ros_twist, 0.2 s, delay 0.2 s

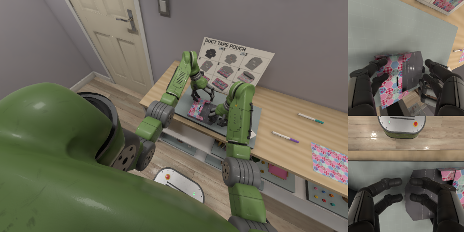R 510 -18 38, -4 10 -99, -5 99 10, 13, tips 19 -14 131, 18 14 131, -18 15 131, -18 -15 130. L 605 103 82, 4 -51 -86, 5 -86 51, 80, tips 19 48 147, 18 -48 147, -18 -48 147, -18 48 147. Base. Camera 91 34 648, 46 26 -85, 49 -87 0

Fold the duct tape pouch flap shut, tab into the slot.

right_twist: {linear: {x: -0.004, y: 0.016, z: -0.044}, angular: {x: 0.00, y: 0.00, z: 0.00}}
right_gripper: {position: 0.013}
right_thumb: {thumb_x: 0.000, thumb_y: 0.000, thumb_z: 0.000}
right_index: {index_x: 0.000, index_y: 0.000, index_z: 0.000}
right_middle: {middle_x: 0.000, middle_y: 0.000, middle_z: 0.000}
right_ring: {ring_x: 0.000, ring_y: 0.000, ring_z: 0.000}
left_twist: {linear: {x: 0.000, y: 0.000, z: 0.000}, angular: {x: 0.00, y: 0.00, z: 0.00}}
left_gripper: {position: 0.081}
left_thumb: {thumb_x: 0.000, thumb_y: 0.000, thumb_z: 0.000}
left_index: {index_x: 0.000, index_y: 0.000, index_z: 0.000}
left_middle: {middle_x: 0.000, middle_y: 0.000, middle_z: 0.000}
left_ring: {ring_x: 0.000, ring_y: 0.000, ring_z: 0.000}
cmd_vel: {linear: {x: 0.000, y: 0.000}, angular: {z: 0.00}}
